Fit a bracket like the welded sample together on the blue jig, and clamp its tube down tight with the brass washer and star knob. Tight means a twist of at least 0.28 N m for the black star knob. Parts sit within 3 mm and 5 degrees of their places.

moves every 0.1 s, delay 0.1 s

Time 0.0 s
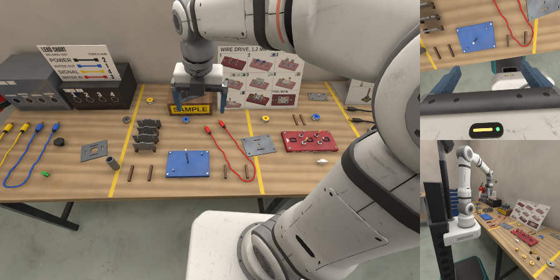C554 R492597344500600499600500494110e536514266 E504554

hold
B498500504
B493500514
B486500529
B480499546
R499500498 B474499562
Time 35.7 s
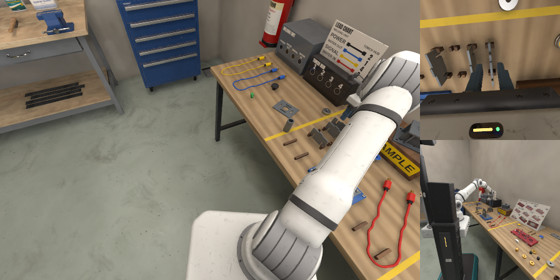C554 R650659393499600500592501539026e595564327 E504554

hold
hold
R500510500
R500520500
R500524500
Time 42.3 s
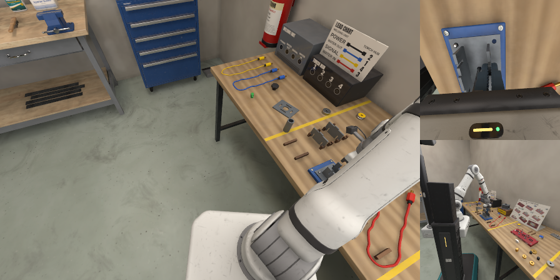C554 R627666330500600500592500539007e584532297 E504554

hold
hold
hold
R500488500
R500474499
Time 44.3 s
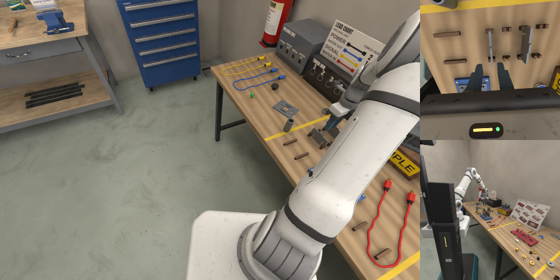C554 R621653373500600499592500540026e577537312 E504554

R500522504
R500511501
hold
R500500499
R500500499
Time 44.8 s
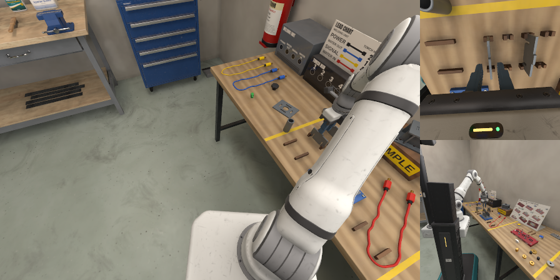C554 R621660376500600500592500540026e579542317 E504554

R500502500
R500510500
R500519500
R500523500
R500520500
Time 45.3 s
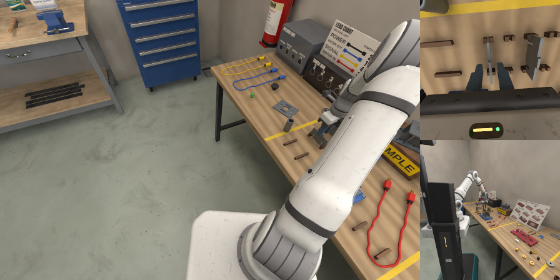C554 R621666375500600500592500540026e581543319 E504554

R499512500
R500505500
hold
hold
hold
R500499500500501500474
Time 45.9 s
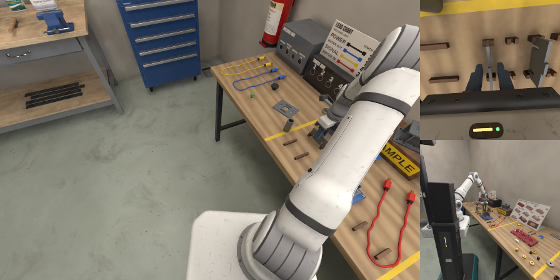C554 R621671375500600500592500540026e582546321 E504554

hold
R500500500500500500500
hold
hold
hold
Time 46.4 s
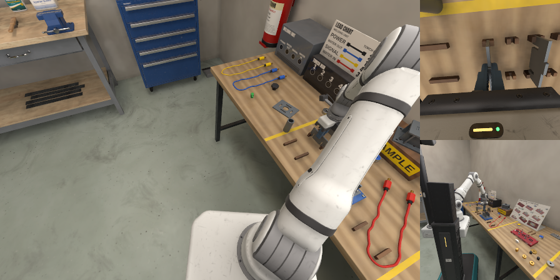C554 R621670375500600500592500539005e582546321 E504554

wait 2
R500487500
R500473500
R500458499
R500450497500502500500
R500448492500512500500
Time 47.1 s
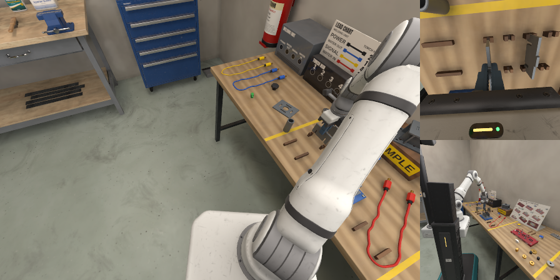C554 R621661375500600500592500539005e579542317 E504554

R501450484500523500500
R502458472500529501500
R503467461500532501500
R504478453500534500500
R504487450500535500500
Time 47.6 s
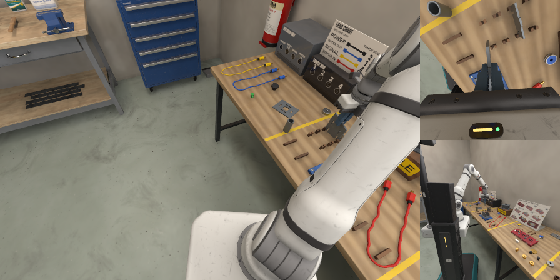C554 R622637364500600500600500500005e572529302 E504554

R504493448500534500500
R505495448499534501500
R504496447499534501500
R504497448500534500500
R504498450500532500500
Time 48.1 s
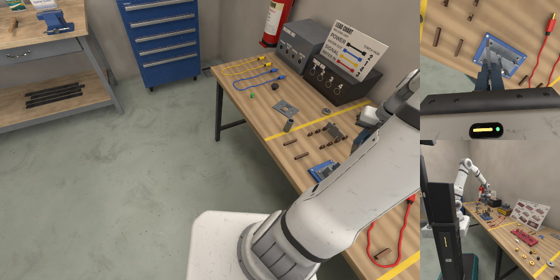C554 R624633337500600500580500440005e567521286 E504554

R504502455500529500500
R503513466499524500500
R502525477499519500500
R502535489499511500500
R501538497500504500500
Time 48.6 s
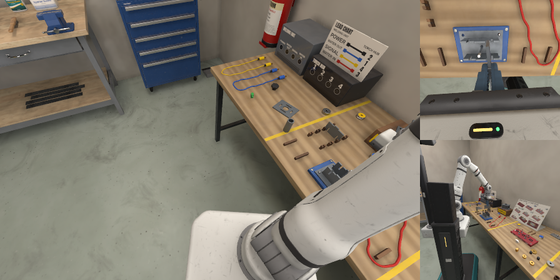C554 R626638317500600500542500409005e566519278 E504554

R500533500
R500523500
R500511500
R500503500
hold
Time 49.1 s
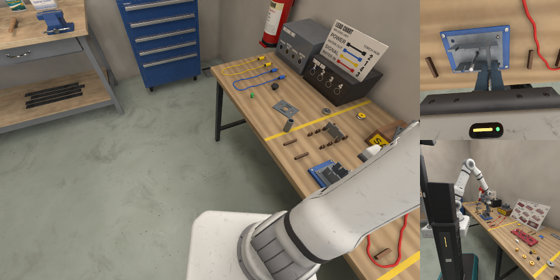C554 R626652316500600500539500408005e574523283 E504554

hold
R500501501
R499503501
R500504501
R500505500
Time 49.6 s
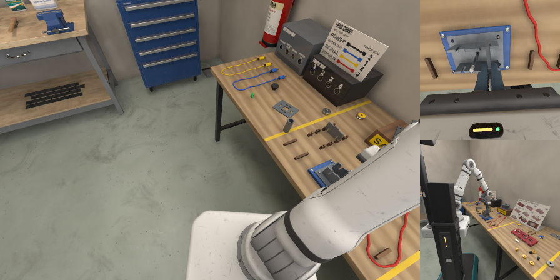C554 R626654316500600500539500408005e575523284 E504554

R500506500
R500508500
R500509500
R500509500
R499509500
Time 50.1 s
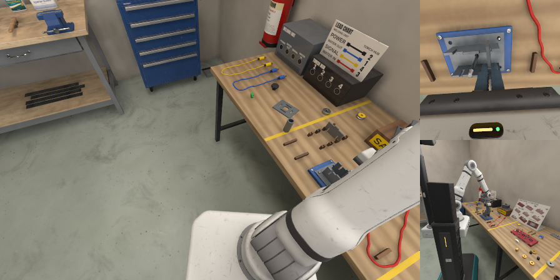C554 R626658316500600500539500408005e577525285 E504554

R499508500
R500507500
R500505500
hold
hold
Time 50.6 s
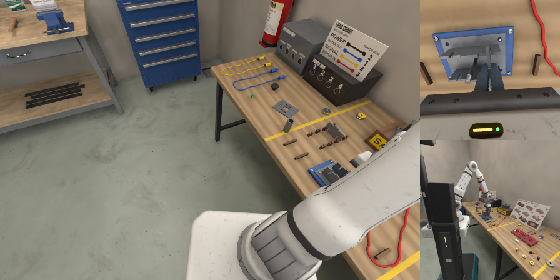C554 R626662316500600500539500408005e580527287 E504554

hold
R500504500
R500510500
R500513500
R500511500
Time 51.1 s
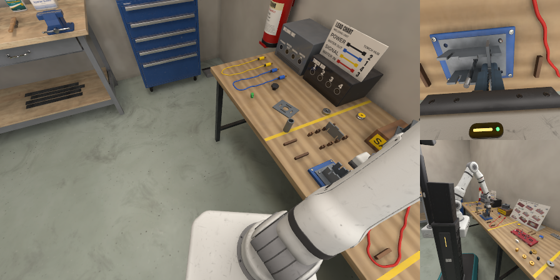C554 R626665316500600500539500408005e582528288 E504554

R500506500
hold
hold
R499501499500500500511
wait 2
R500501500
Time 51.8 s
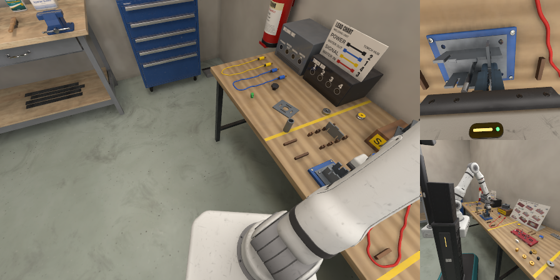C554 R626667316500600500539500408007e584529289 E504554

hold
hold
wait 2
R500488500
R500474500
R500460499
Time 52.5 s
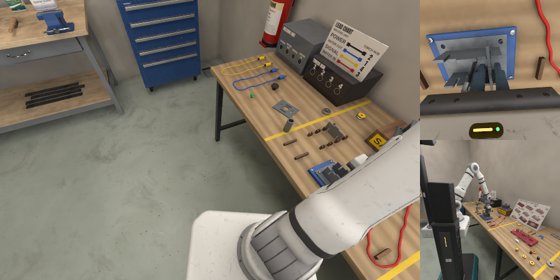C554 R626665316500600500539500408016e582528288 E504554

R500454500500499500510
R501455504500493500500
R502462510500486500500
R505475522499481500500
R508487534499478500500
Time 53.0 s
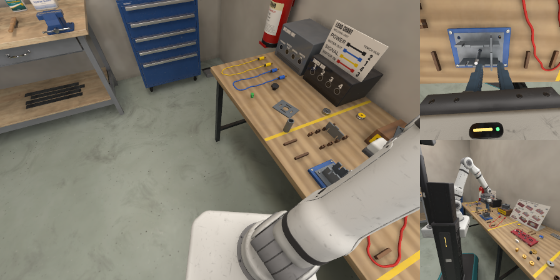C554 R627644318500600500548500412026e569521281 E504554

R510497544500474501500
R512502550500471500500
R512504552500471500500
R512504552500471500500
R512503552500470500500
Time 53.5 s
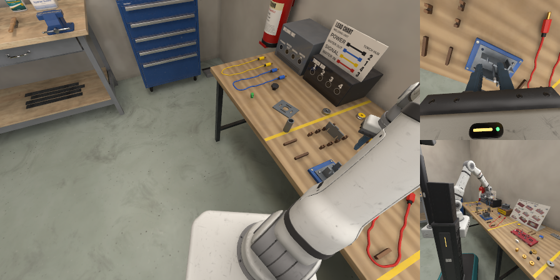C554 R632641341500600499583500445026e575526292 E504554

R512503552501470500500
R512504552501470500500
R512507551500470500500
R511513549500471499500
R510521545501471499500
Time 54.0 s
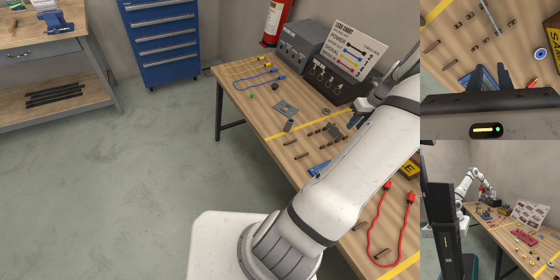C554 R638643368499600499600500497026e583538309 E504554

R508528534501474500500
R506532522501478500500
R504529511501487500500
R501522504501495499500
R500511501500499499500
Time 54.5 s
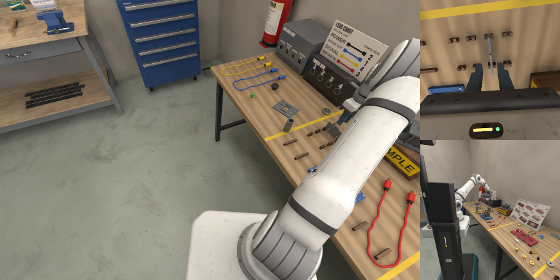C554 R642658384500600500592501539026e590553322 E504554

R500503500500500500500
hold
hold
R500510500
R500521500
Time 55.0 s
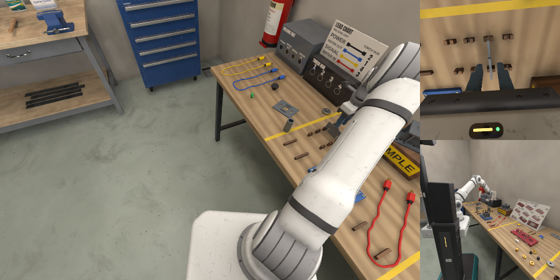C554 R642661384500600500592500540026e590554323 E504554

R500525500
R500519501
R500511500
R500504500
R500501500
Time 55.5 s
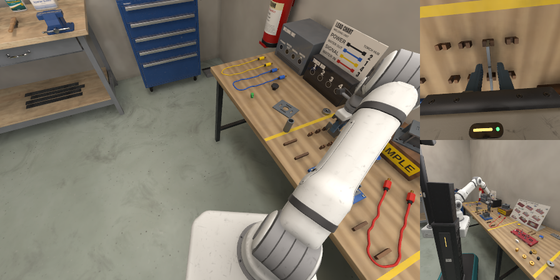C554 R642670385500600500592500539026e593559325 E504554

R500500500
hold
hold
R500500500500500500474
R500500500
hold
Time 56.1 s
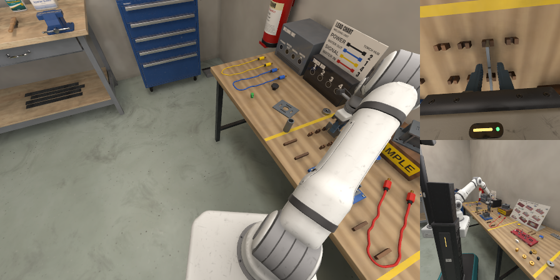C554 R642671385500600500592500539025e593559325 E504554

hold
hold
hold
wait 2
R500487499
R500473499
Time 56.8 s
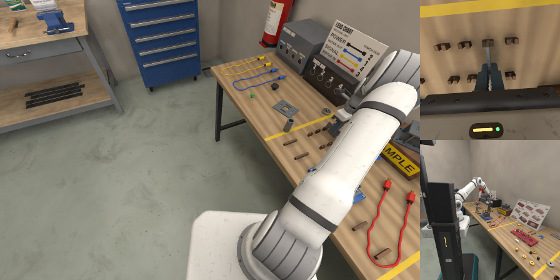C554 R642671385500600500592500539005e593559325 E504554

R500458499
R499450498500502500500
R497448493500512500500
R494451486500522500500
R490459476500529500500
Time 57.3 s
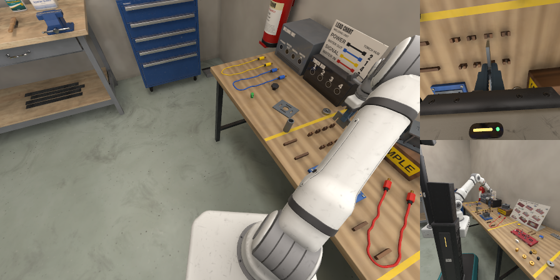C554 R641650383500600500594500533005e588549319 E504554

R486467467500533500500
R482477459500534501500
R481485455500534501500
R481492454500534500500
R480495453500534500500
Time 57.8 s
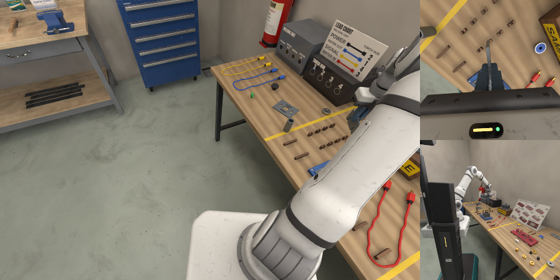C554 R634634366500600500597500475005e578532304 E504554

R479496453500534501500
R480496453500534501500
R481498456500532500500
R483502460499530500500
R487514469499525501500
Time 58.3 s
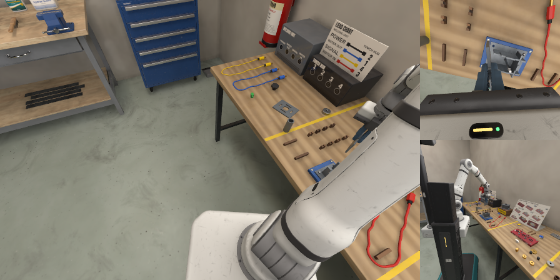C554 R623632341500600501564500423005e567522288 E504554

R492526480500519501500
R496535491500511500500
R499537497
R500532500
R500523500
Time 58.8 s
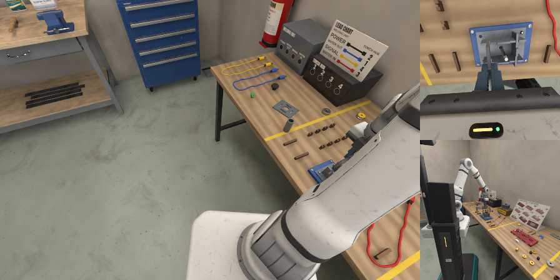C554 R619646331500600500539500408005e569522288 E504554

R500511500
R500503500
hold
hold
R500501500
R501503500
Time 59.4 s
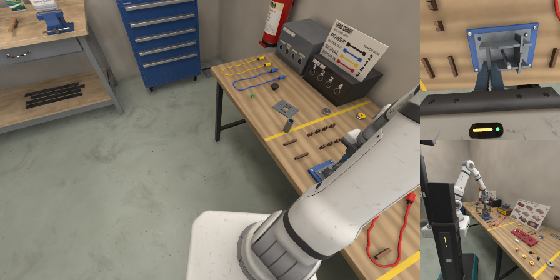C554 R620653331500600500539500408005e572524291 E504554

R501504500
R501505500
R500506500
R500508500
R500509500
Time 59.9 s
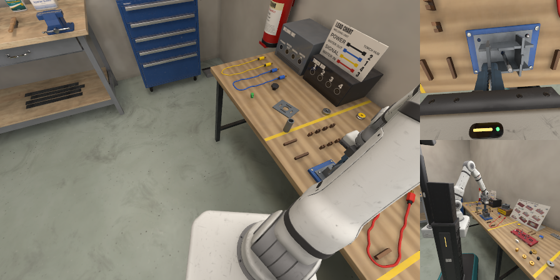C554 R620655331500600500539500408005e574526292 E504554

R500509500
R500509500
R500508500
R500507500
R500504500
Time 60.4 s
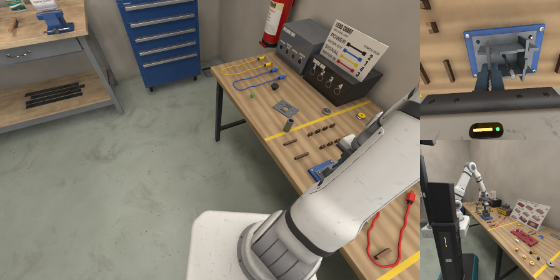C554 R620661331500600500539500408005e577528294 E504554

R500502500
hold
hold
hold
R500504500
R500509500
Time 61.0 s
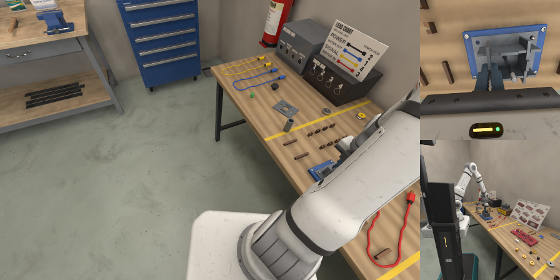C554 R620662332500600500539500408005e578528295 E504554

R500512500
R500511500
R500506500
hold
hold
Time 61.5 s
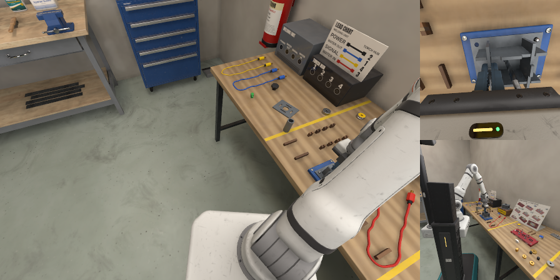C554 R620667332500600500539500408005e580530297 E504554

R500502500500500500511
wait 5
R500500500
hold
hold
R500487500
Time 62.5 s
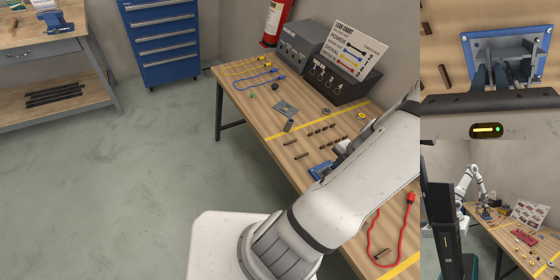C554 R620667332500600500539500408016e581531298 E504554

R500472499
R499458499
R499452500500501500540
R499454505500505500540
R497462512500509500540
